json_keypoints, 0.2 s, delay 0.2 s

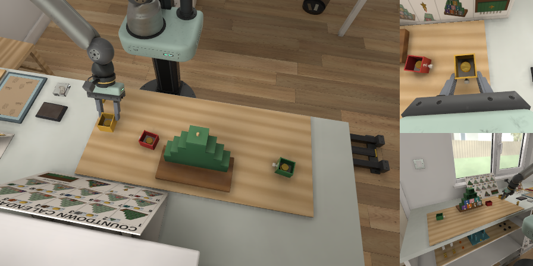R 470 -14 73, 49 2 -87, 4 -100 0, 47. Base. Camera 855 366 819, -45 -7 -89, -18 98 2
{"arm": {"points": [412.0, -16.5, 177.7, 468.9, 18.9, 72.7, 471.6, -47.6, 72.9]}, "base": [0.0, 0.0, 0.000]}

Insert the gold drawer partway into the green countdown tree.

{"arm": {"points": [414.0, 64.3, 214.7, 473.4, 103.0, 112.8, 480.7, 39.5, 113.0]}, "base": [-0.1, 0.2, 0.000]}
